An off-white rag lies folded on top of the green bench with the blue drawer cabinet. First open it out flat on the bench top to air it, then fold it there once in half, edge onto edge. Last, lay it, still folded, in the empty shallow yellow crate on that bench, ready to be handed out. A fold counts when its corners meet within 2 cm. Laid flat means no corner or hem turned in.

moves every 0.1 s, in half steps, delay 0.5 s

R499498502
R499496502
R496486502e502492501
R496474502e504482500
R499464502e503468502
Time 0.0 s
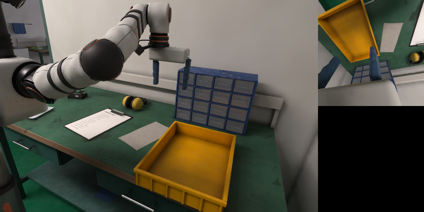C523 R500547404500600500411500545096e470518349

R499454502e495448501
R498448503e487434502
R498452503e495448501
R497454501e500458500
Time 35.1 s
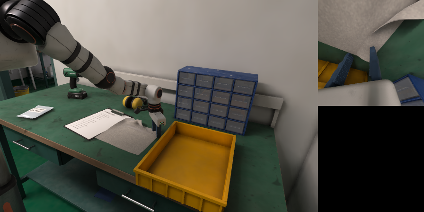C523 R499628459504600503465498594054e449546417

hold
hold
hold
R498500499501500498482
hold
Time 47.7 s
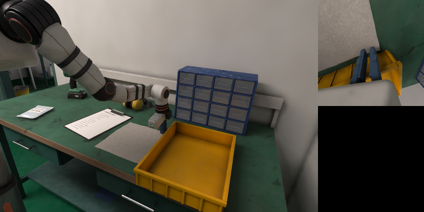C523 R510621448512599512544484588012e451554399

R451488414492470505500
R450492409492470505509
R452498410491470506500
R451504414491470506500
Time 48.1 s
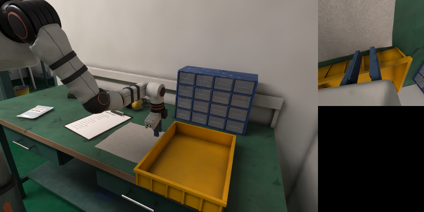C523 R502616436509599510530488594027e450558382

R454516418494472506500
R459524426494476506500
R473516456495484504500
R489504487
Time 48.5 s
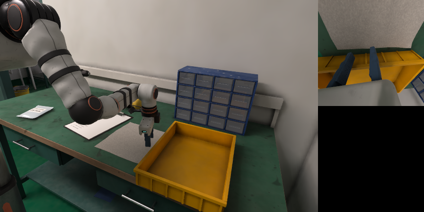C523 R491615415504600506507494600049e452551357

hold
hold
hold
hold
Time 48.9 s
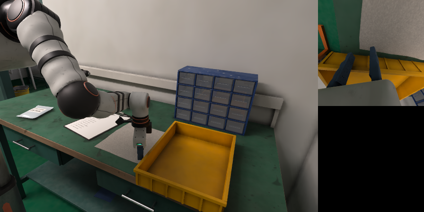C523 R485618402501600503493497600049e456539344

R500500500
R502500501
hold
R499500502
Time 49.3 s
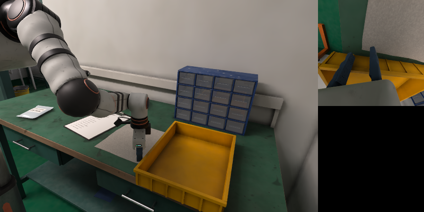C523 R485618402500600503492497600049e456538344

hold
hold
R499516502
R500532504499500502500
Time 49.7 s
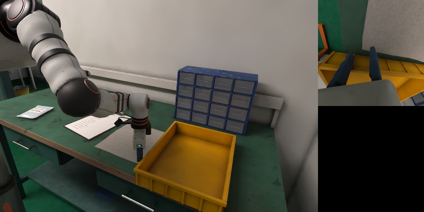C523 R485618402500600503492497600049e456538344

R497536505
R497532505
R499524502
R499518502
hold
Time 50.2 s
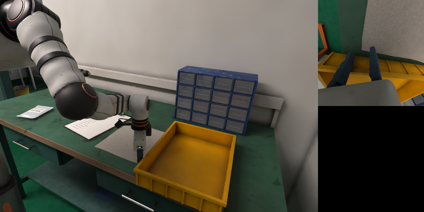C523 R485622402500600503492497600049e453544346

R497502501498502499500
hold
hold
hold
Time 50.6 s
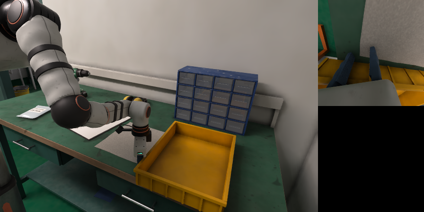C523 R485628403499600503492497600049e448550349

hold
hold
R499502502
hold
hold
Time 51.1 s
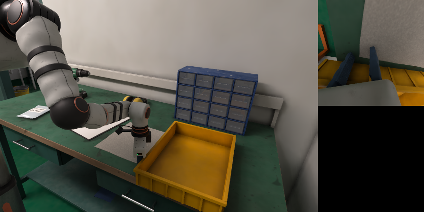C523 R485628403500600502493498600049e447550350

R499502502500500500486
hold
hold
hold
R499502502500500500482
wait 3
R499502502500500500482
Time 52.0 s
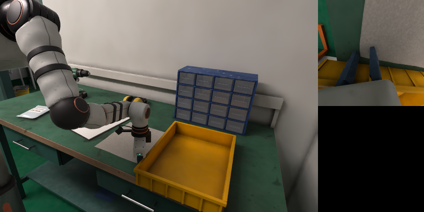C523 R485628403500600502493498600035e447550350

hold
hold
hold
hold
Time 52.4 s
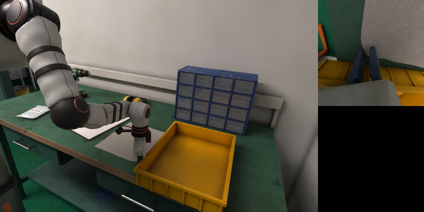C523 R485628403500600502493498600018e447550350

hold
R499500502
hold
hold
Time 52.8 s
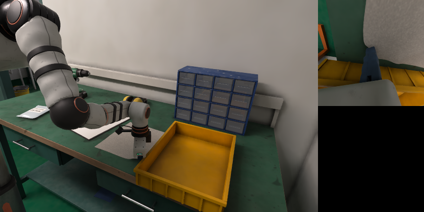C523 R485628403500600502493498600000e447550350

hold
hold
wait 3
R499500502500500500518
R499502502
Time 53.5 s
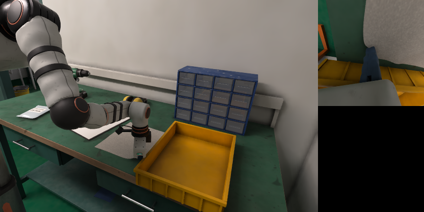C523 R485628403500600502493498600000e447550350

R497504501
hold
R498504499
hold
R500504500500500500518
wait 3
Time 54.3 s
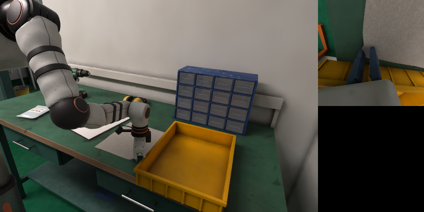C523 R485628403500600502493498600018e447550350

R497504501500500500515
hold
hold
hold
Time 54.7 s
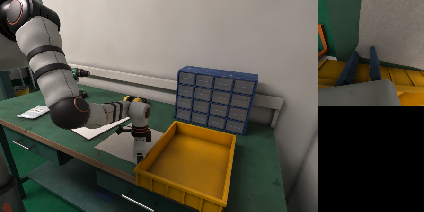C523 R485628403500600502492498600036e447550350

hold
hold
R489476522502500501500
R479452546502498501500
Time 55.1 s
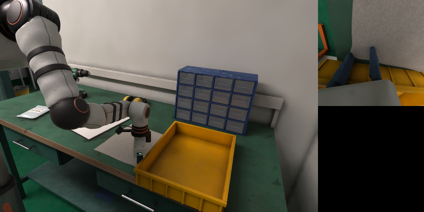C523 R485628403500600501492499600050e447551350

R471456567502494501500
R465474577500492500516
R462490582500490500500
R461502584500488500540
R464512583500490500500
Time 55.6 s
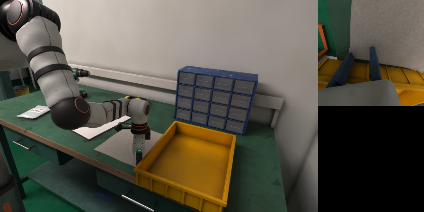C523 R483623407500600502492498600051e447551351

R466520575500490500515
R472528558
R481530540501498498500
R489528522
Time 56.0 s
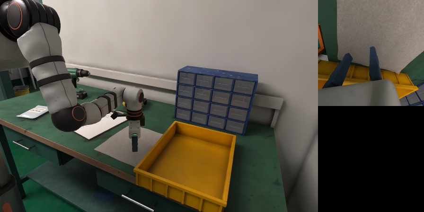C523 R475620424499600502484498599082e435563369

R495522509500500500500
R496512502
R497506501
hold
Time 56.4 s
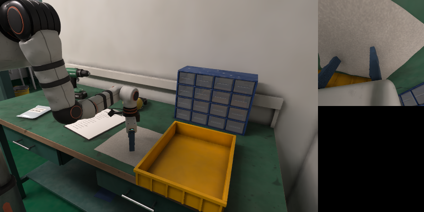C523 R469625437499600501479499598096e427566384

hold
R497504501504500500500
R497506501
R493506508
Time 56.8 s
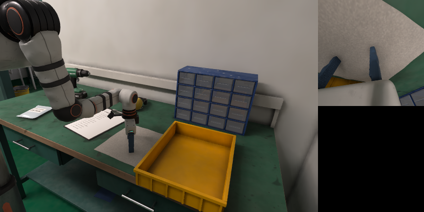C523 R469628438500600500479500598096e426566387

R487506518504498500500
R481506524
R479504527503498502500
R484504523
hold
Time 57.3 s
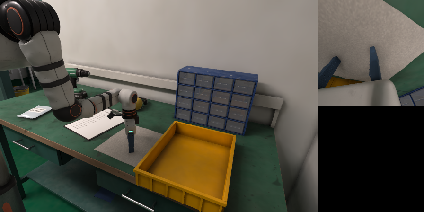C523 R469628439500600500479500598096e426566387

hold
hold
R509472473504498500500
R521446442506496501483
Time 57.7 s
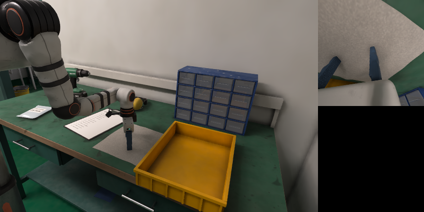C523 R465628443500600500477500597096e423565391

R529448417505494503500
R535462404502494501470
R534474406502494501500
R530484415502494501489
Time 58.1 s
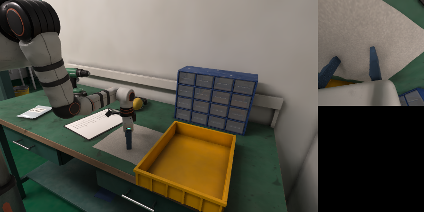C523 R466626442500600501477499597096e424566389

R528490423499494502500
R524496430499496502500
R522508436499496502500
R521518442500496500500
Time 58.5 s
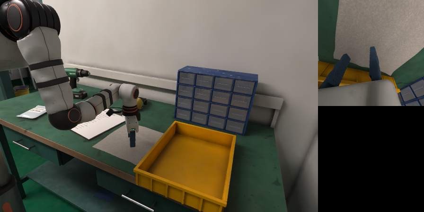C523 R475617420500600504473496596058e436561364

R512512465
hold
hold
R499500502
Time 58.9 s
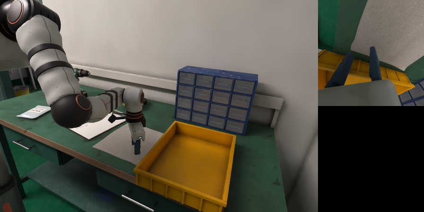C523 R480617406499600504470496595053e452544345

R500502500
R502516501500500496500
R503528502501500491500
R501532503
